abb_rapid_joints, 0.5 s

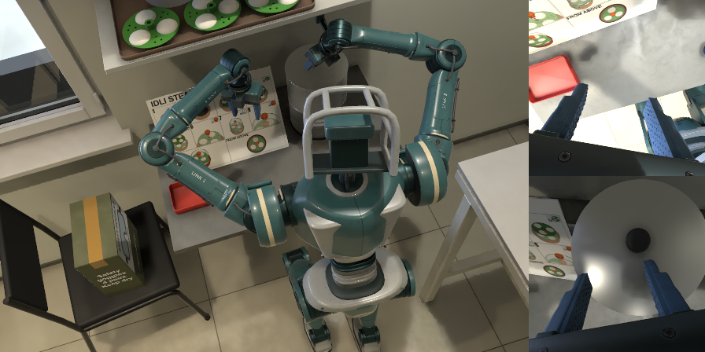R joints 116 30 -82 99 -87 87 -130, 490 -57 346, 46 18 -87, 37 -93 0, 56. L joints 130 46 -98 106 -57 102 -147, 379 190 321, 0 0 -100, -48 -88 0, 60. Torso joints 354. Base. Camera -588 231 1491, 53 -3 -84, -23 -97 -11
T_ROB_R: MoveAbsJ [116.4,29.5,-82.3,98.5,-86.5,87.2,-130.1], vmax, fine, tool0;
T_ROB_R: g_MoveTo 55.9;
T_ROB_L: MoveAbsJ [130.3,46.3,-98.4,106.3,-57.1,102.1,-147.3], vmax, fine, tool0;
T_ROB_L: g_MoveTo 60.3;
Set_torso [354.3];
Set_base [0.0,0.0,0.0];

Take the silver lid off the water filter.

T_ROB_R: MoveAbsJ [116.4,29.4,-82.3,98.6,-86.5,87.3,-130.0], vmax, fine, tool0;
T_ROB_L: MoveAbsJ [130.4,46.5,-98.4,106.5,-57.1,102.1,-147.3], vmax, fine, tool0;
Set_base [24.8,-19.2,-0.5];
